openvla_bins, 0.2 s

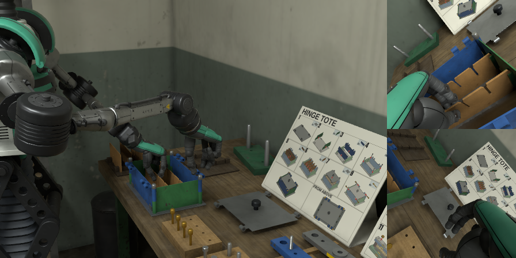R 16 98 1210, 0 95 31, 65 -24 72, 31, tips 15 24 124, 24 70 125, 6 70 125, -10 40 66, -22 39 60. L -118 152 1498, 6 94 33, -91 19 -37, 0, tips 15 -39 124, 24 -53 125, 6 -53 125, -10 -43 56, -22 -42 51. Base. Camera 664, 0 -95 -31

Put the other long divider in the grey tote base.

128 128 128 128 128 128 83 128 128 128 128 128 128 128 128 128 128 128 128 128 128 128 128 129 128 128 128 128 3 128 133 129 129 125 129 128 126 129 128 128 128 128 128 128 128 128 128
